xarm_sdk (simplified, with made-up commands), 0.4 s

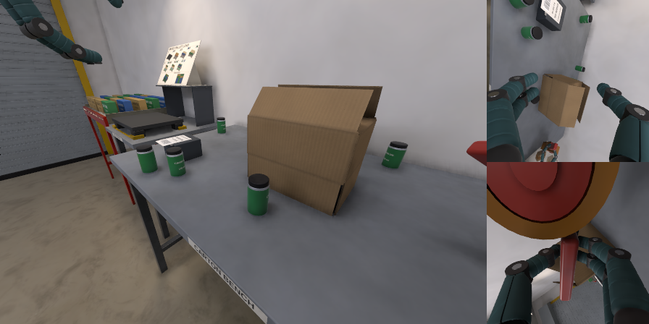R 380 -400 940, 95 1 -30, -27 46 -85, 16, tips 0 -16 145, 12 18 147, -12 16 146. L 522 217 1144, 72 -36 -60, 54 -26 80, 86, tips 0 52 146, 12 -51 147, -12 -51 146. Base. Head 0 26. Camera 201 -1 1069, 90 0 -44, 0 -100 0
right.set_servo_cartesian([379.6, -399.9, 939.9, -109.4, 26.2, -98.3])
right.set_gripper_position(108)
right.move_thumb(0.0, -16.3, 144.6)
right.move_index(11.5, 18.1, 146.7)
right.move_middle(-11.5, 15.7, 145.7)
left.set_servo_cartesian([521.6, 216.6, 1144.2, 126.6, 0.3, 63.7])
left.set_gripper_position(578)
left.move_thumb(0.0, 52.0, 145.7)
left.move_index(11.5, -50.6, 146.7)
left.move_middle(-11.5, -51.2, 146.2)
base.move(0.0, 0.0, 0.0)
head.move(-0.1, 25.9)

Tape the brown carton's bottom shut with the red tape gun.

right.set_servo_cartesian([378.9, -399.3, 941.2, -109.3, 25.6, -98.3])
right.set_gripper_position(10)
right.move_thumb(0.0, 4.8, 134.6)
right.move_index(11.5, -2.8, 137.0)
right.move_middle(-11.5, -0.3, 139.6)
left.set_servo_cartesian([520.9, 217.6, 1144.5, 126.5, 0.3, 63.6])
left.set_gripper_position(581)
left.move_thumb(0.0, 52.4, 145.9)
left.move_index(11.5, -50.9, 146.7)
left.move_middle(-11.5, -50.8, 146.3)
base.move(15.5, 37.1, -3.8)
